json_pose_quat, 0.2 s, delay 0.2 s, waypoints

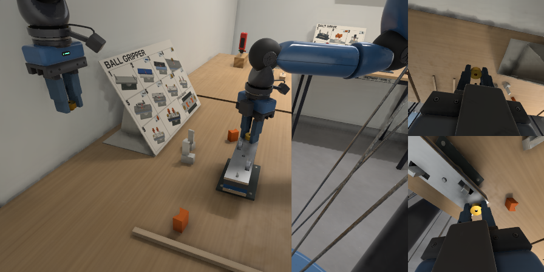R 317 -118 91, -1 0 -100, 82 -58 0, 26. L 696 110 209, 0 0 -100, -2 -100 0, 25. Base. Camera 292 459 426, 23 -82 -52, -95 -30 6
{"right": {"position": [0.317, -0.118, 0.091], "rotation": [0.000, -0.888, -0.461, 0.003], "gripper": 0.026}, "left": {"position": [0.696, 0.110, 0.209], "rotation": [0.002, -1.000, 0.011, -0.001], "gripper": 0.025}, "base": [0.000, 0.000, 0.000]}

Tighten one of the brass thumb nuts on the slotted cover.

{"right": {"position": [0.317, -0.119, 0.091], "rotation": [-0.002, -0.909, -0.417, 0.000], "gripper": 0.022}, "left": {"rotation": [-0.001, -1.000, 0.011, 0.003], "gripper": 0.019}}
